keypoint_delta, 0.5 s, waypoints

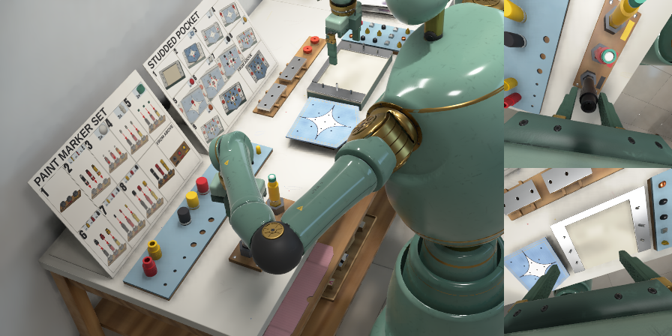R 112 1236 1710, 0 100 0, 58 0 81, 110. L -162 1262 1138, 0 100 0, 95 0 -31, 39. Base. Camera 1379, -8 69 72, 99 11 0

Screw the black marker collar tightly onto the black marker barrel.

R500500500 L499499500488500558515500441 B500500500
